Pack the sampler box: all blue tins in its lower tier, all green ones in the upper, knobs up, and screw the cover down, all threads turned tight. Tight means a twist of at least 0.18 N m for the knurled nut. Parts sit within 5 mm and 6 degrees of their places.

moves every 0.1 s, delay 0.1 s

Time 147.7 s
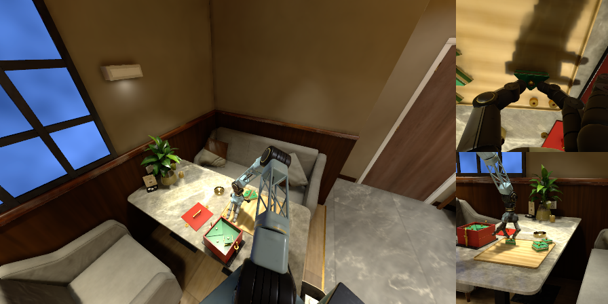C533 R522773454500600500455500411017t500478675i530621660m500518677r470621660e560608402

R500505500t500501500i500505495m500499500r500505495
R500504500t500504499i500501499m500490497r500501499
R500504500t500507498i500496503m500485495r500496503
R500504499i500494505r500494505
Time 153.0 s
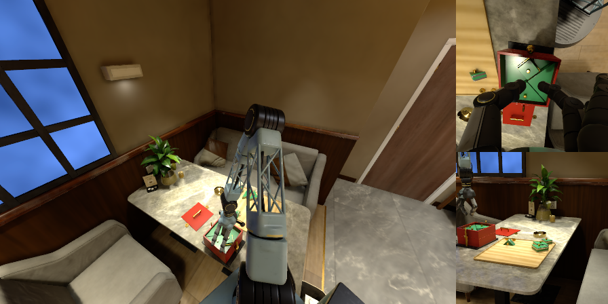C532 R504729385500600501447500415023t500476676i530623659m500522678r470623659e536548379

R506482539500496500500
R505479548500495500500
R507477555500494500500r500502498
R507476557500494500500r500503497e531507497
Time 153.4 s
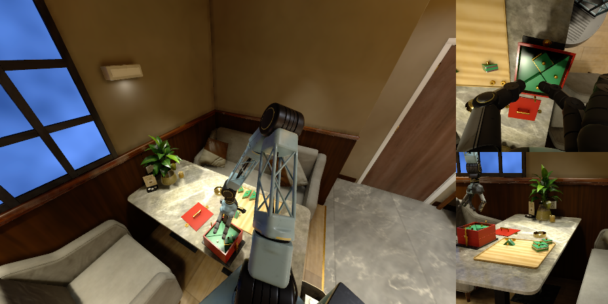C532 R506721401500600500452500412025t500475676i530623658m500523678r470622659e551549376

R506476552500494500500e524507498
R504478544500495500500
R504485532501496500500
R502491521
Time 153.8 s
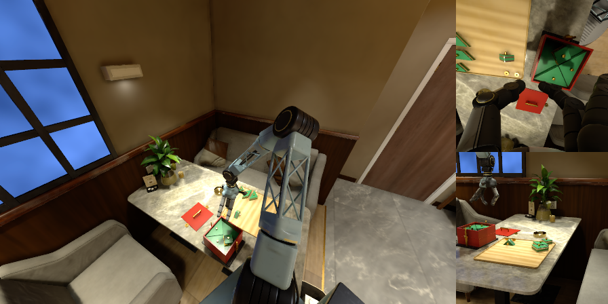C533 R508712420500600500459500409025t500475676i530623658m500523678r470622659e562552375

R500496510
hold
hold
hold
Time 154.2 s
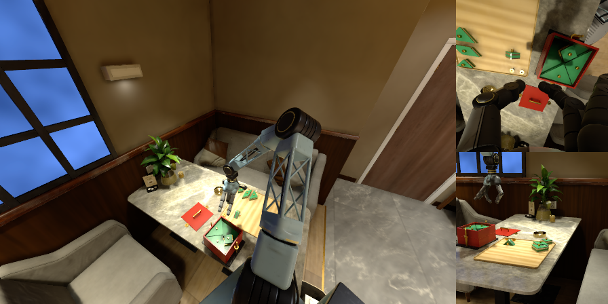C533 R509709428500600500461500408025t500475676i530623658m500523678r470622659e564553375

R502503501500504500500
R503506502500510500500
R506511503500520500500
R509515505500529500500
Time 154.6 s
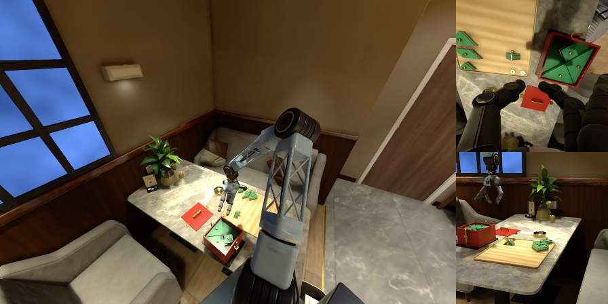C533 R509710428500600500455500411025t500475676i530623658m500523678r470622659e563553376

R511520508500538500500
R513524510499544500500
R515529512496548499500e489518517
R517532512494549499500e495526520
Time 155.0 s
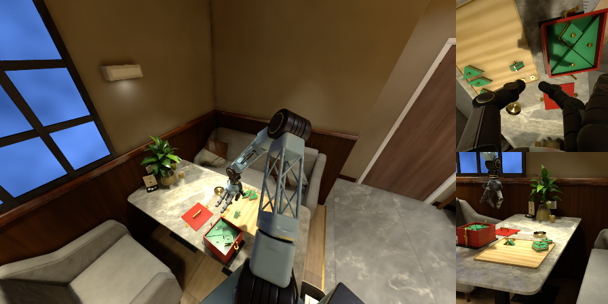C533 R513717431500600500422500437025t500475676i530623658m500523678r470622659e557555380

R519535513491548500500
R520536513490548502500
R520537512488548504500
R521538511488548507500
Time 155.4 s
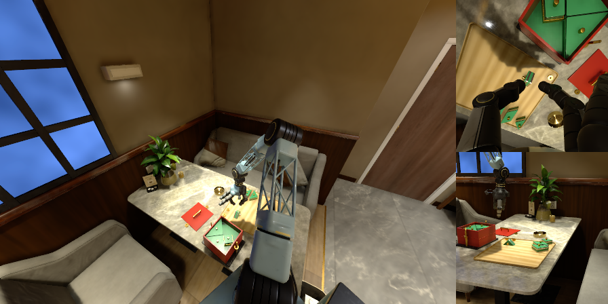C533 R521732436496599488401497512025t500475676i530623658m500523678r470622659e558568388

R521539511489547511500
R521539511491547513500
R520538510493547515500
R518537508496547516500e568551480
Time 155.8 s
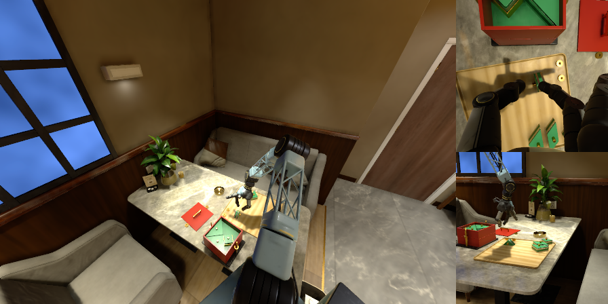C533 R528748441472594482432494573025t500475676i530623658m500523678r470622659e574589392

R516535505499547516500e571550471
R513532503502546515500
R509529501504543513500
R505527500505539511500
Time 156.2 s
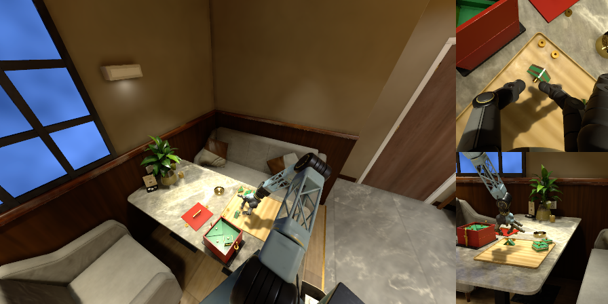C533 R534763445448585506494490599025t500475676i530623658m500523678r470622659e600608383

R503523499506531509500
R501518499506522506500
R500512499504512504500
R498507499503505502500
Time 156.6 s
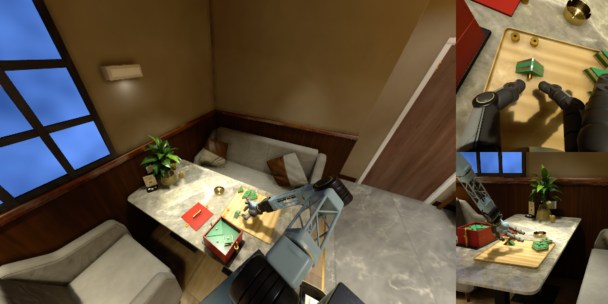C533 R536773446447578534540488591025t500475676i530623658m500523678r470622659e619628368

R499503501
R499501500
hold
hold
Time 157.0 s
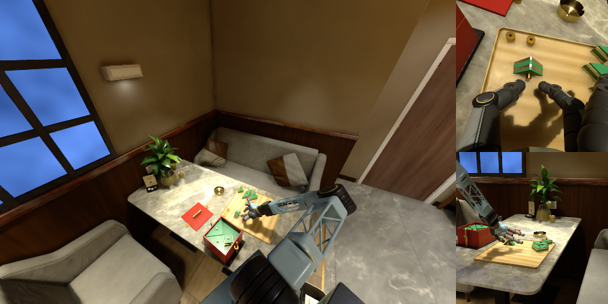C533 R536775446447576538545486588025t500475676i530623658m500523678r470622659e622633364

hold
R495506500t500502499m500498499r500502498
R490512501500499499500t500505499i500499500m500493498r500501499
R488515502t500502499i500501499m500498499r500503497
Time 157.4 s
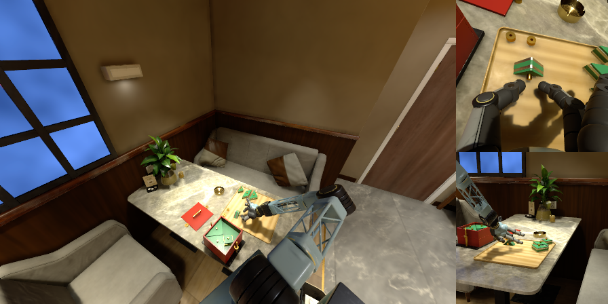C532 R534776446447576538544486589024t500475676i530623658m500522678r470622660e622634365

R490514503t500504499i500500499m500494499r500502498
R492511503t500499500i500505496m500502501r500505496
R494506503t500499501
R495503503i500503497r500504496
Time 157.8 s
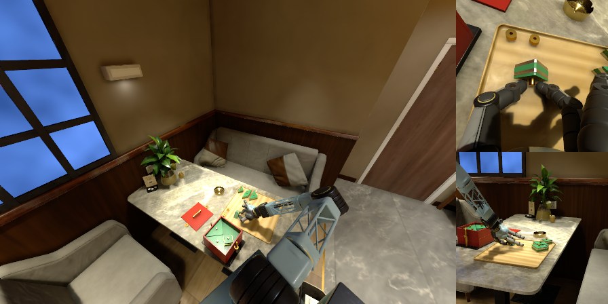C533 R531781447447576538543486589017t500478675i530620661m500519677r470623659e619639368

R496501501i500504496r500501499
Rt500498501
R498501500
R498501500
